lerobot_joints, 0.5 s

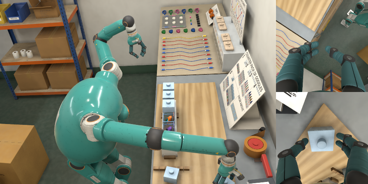R joints 120 54 -121 40 132 -78 138, 663 -372 48, -1 1 -100, -72 -69 0, 75, tips 0 -46 146, 12 46 147, -12 46 147. L joints 126 140 -58 130 -53 111 -122, 228 422 269, 18 0 -98, -85 -50 -16, 16, tips 0 17 145, 12 -16 146, -12 -16 147. Torso joints 409. Base. Camera 464 -1205 1220, -13 79 -60, 99 9 -11
{"right_j1.pos": 120.2, "right_j2.pos": 53.8, "right_j3.pos": -121.4, "right_j4.pos": 39.6, "right_j5.pos": 131.5, "right_j6.pos": -77.9, "right_j7.pos": 138.2, "right_grip.pos": 60, "right_thumb_x.pos": 0.0, "right_thumb_y.pos": -46.4, "right_thumb_z.pos": 146.0, "right_index_x.pos": 11.5, "right_index_y.pos": 45.9, "right_index_z.pos": 146.6, "right_middle_x.pos": -11.5, "right_middle_y.pos": 46.0, "right_middle_z.pos": 146.7, "left_j1.pos": 125.6, "left_j2.pos": 139.5, "left_j3.pos": -57.8, "left_j4.pos": 130.2, "left_j5.pos": -53.0, "left_j6.pos": 111.0, "left_j7.pos": -122.0, "left_grip.pos": 13, "left_thumb_x.pos": 0.0, "left_thumb_y.pos": 17.1, "left_thumb_z.pos": 145.0, "left_index_x.pos": 11.5, "left_index_y.pos": -16.5, "left_index_z.pos": 146.2, "left_middle_x.pos": -11.5, "left_middle_y.pos": -16.3, "left_middle_z.pos": 146.5, "t1.pos": 409.3, "forward.pos": 0.0, "left.pos": 0.0, "turn_left.pos": 0.0}

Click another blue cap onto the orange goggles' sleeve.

{"right_j1.pos": 122.8, "right_j2.pos": 55.3, "right_j3.pos": -120.7, "right_j4.pos": 41.9, "right_j5.pos": 130.2, "right_j6.pos": -79.5, "right_j7.pos": 138.7, "right_grip.pos": 36, "right_thumb_x.pos": 0.0, "right_thumb_y.pos": -28.5, "right_thumb_z.pos": 144.1, "right_index_x.pos": 11.5, "right_index_y.pos": 29.6, "right_index_z.pos": 145.8, "right_middle_x.pos": -11.5, "right_middle_y.pos": 29.6, "right_middle_z.pos": 145.9, "left_j1.pos": 125.6, "left_j2.pos": 139.6, "left_j3.pos": -57.8, "left_j4.pos": 130.2, "left_j5.pos": -53.0, "left_j6.pos": 111.0, "left_j7.pos": -122.1, "left_grip.pos": 13, "left_thumb_x.pos": 0.0, "left_thumb_y.pos": 17.2, "left_thumb_z.pos": 145.0, "left_index_x.pos": 11.5, "left_index_y.pos": -15.8, "left_index_z.pos": 146.2, "left_middle_x.pos": -11.5, "left_middle_y.pos": -16.0, "left_middle_z.pos": 146.5, "t1.pos": 409.4, "forward.pos": 0.0, "left.pos": 0.2, "turn_left.pos": 0.0}
